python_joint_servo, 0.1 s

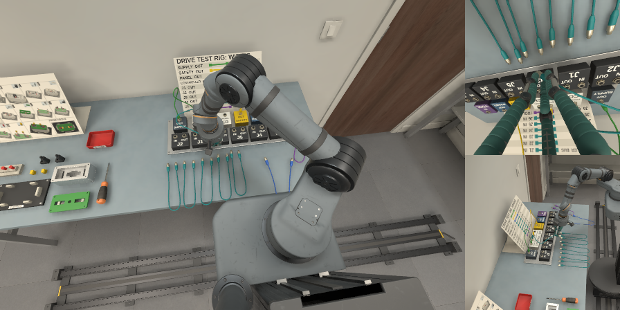R joints 43 -91 60 95 -42 26 45, 506 163 93, 23 -8 -97, -47 87 -18, 17. Torso joints 889. Base. Head -8 62. Camera 3 159 904, 46 -7 -88, -14 -99 0
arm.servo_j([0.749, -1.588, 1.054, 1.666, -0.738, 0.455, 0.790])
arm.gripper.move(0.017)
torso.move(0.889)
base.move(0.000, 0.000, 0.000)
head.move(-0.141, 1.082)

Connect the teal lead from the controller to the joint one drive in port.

arm.servo_j([0.723, -1.442, 0.980, 1.821, -0.437, 0.036, 0.671])
arm.gripper.move(0.000)
head.move(-0.143, 1.082)
